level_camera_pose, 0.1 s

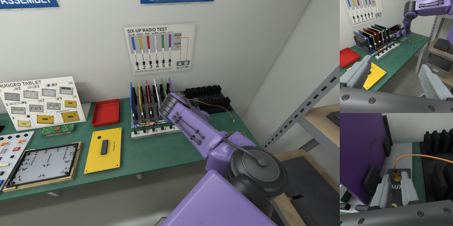R 104 671 683, -36 39 85, 92 -1 39, 22. L -384 347 21, 62 29 73, 72 18 -67, 94. Base. Head -42 47. Camera 1534, 0 73 68, 100 0 0
R526668421464539585592499539022 L404587255562529573572518433094 B500500500 E500500

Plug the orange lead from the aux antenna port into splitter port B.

R531658413466531589594506534022
